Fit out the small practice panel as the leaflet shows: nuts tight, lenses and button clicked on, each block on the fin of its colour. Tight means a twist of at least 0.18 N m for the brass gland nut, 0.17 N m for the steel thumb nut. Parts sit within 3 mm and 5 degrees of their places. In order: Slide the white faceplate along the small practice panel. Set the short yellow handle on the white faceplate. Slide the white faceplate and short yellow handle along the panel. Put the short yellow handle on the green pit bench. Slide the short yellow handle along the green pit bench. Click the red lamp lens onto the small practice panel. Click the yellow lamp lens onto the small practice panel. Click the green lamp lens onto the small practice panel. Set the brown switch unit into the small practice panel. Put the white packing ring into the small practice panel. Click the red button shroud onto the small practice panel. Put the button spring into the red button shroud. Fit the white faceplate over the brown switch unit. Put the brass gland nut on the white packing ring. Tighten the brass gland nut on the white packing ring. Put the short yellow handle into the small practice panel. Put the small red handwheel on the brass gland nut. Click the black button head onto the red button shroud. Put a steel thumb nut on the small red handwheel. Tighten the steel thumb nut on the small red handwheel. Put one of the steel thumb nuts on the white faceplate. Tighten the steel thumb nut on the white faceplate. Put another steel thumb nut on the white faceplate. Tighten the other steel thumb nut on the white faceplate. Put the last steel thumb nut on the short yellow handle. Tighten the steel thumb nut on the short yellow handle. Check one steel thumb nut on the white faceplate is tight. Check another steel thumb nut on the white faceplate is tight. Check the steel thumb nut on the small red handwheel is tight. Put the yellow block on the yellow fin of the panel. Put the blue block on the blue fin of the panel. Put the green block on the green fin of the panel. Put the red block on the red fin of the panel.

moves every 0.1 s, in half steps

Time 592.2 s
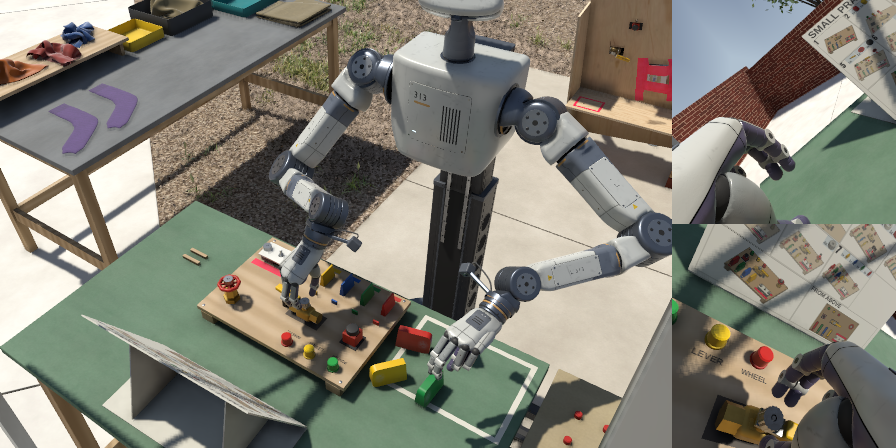C541 R474766491500600500427500431034t515522624i524572625m506571626r491540566l479539559e463742584 L546751429463587467564550558041t515481624i524425626m507426625r490460566l478461560e658720486

R503514498
hold
hold
hold
hold
hold
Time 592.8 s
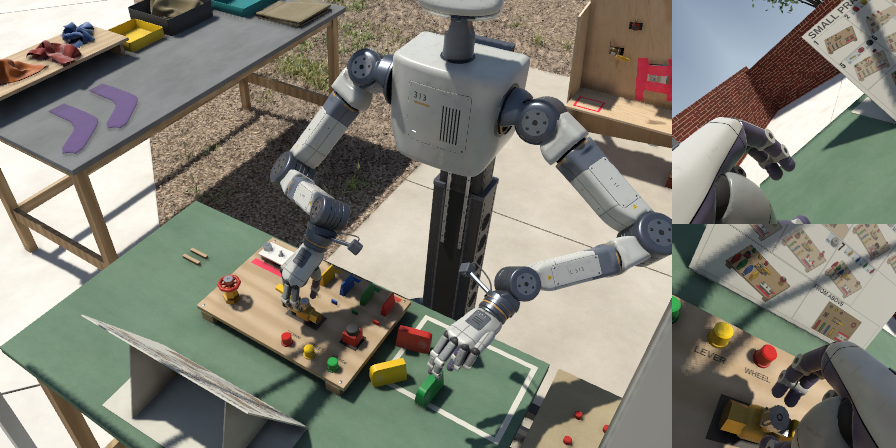C541 R474767491500600500427500431034t515522624i524572625m506571626r491540566l479539559e463742583 L546750429463587467564550558041t515481624i524425626m507426625r490460566l478461560e658720486

hold
R500500503
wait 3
Rt500504500i500496500m500494499
hold
Rt500504500i500496500m500495500
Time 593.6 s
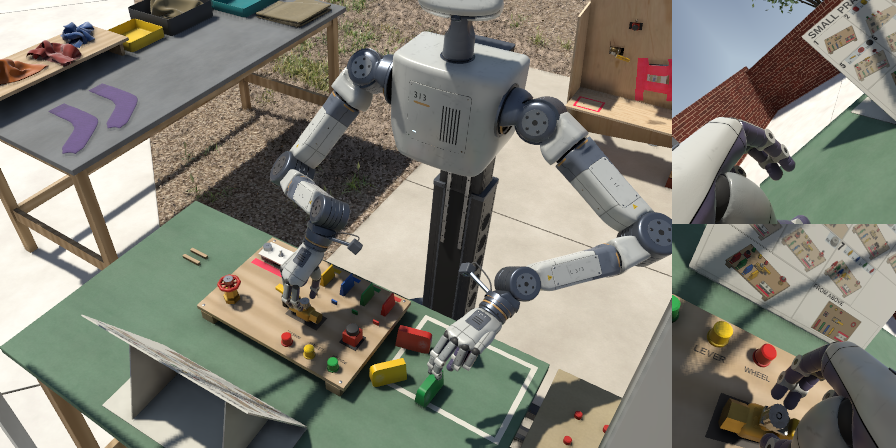C541 R474767492500600500427500431028t515525624i524569625m506567625r491540566l479539559e463742584 L546750429463587467564550558041t515481624i524425626m507426625r490460566l478461560e658720486

Rt500504500i500496500m500496500
Ri500496500m500496500
Rt500503500i500496500m500495500
Rt500504500i500496500m500498500
Ri500496500m500501500
